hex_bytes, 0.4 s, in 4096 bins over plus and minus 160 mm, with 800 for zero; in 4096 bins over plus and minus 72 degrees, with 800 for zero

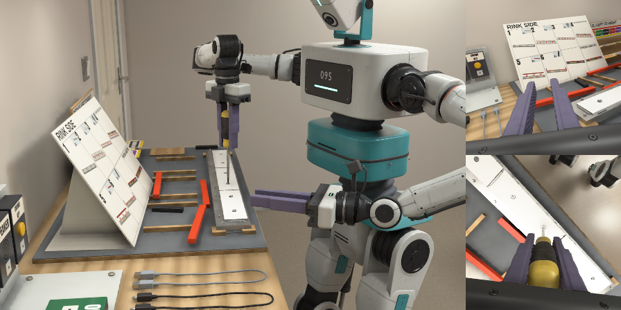R -16 376 1398, 0 100 0, 69 0 -73, 29. L 49 401 1045, -94 0 34, 34 0 94, 24. Base. Camera 531, 0 28 96, 100 1 0

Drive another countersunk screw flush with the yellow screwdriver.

80681184D80980290BDA8800800800800800800D01800800800
